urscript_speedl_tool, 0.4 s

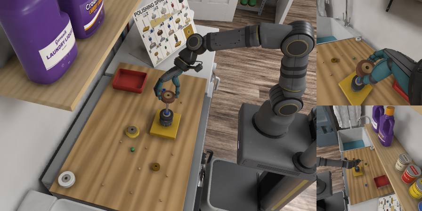R 55 698 637, 4 91 -42, -100 0 -10, 50, tips 13 9 105, 20 71 105, 5 71 105. Base. Camera 902, 2 76 64, 100 -3 0

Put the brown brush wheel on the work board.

speedl(in_tool([0.007, -0.001, -0.010, 0.00, 0.00, 0.00]), a=5)
rq_move(146)
set_thumb([0.000, 0.000, 0.000])
set_index([0.000, 0.000, 0.000])
set_middle([0.000, 0.000, 0.000])
set_base([0.000, 0.000, 0.000])
